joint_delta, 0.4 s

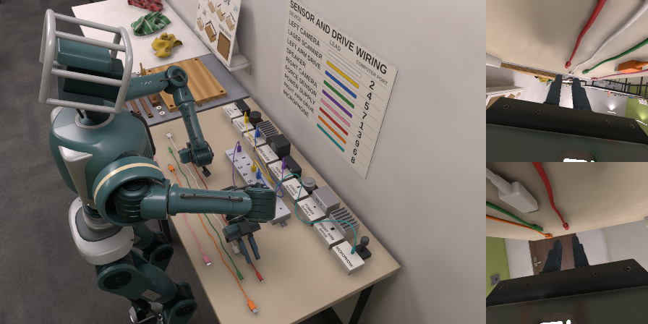R joints 83 26 -133 106 68 -107 1, 340 -310 50, -2 -86 -52, 100 -1 -2, 20. L joints 80 18 -129 102 71 -110 3, 345 257 50, 2 85 -52, -100 2 0, 20. Torso joints 437. Base. Camera -12 -936 1167, 33 64 -70, 89 -46 0

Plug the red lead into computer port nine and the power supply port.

R493528475492463526489500 L498534477503467527487500 B500500500
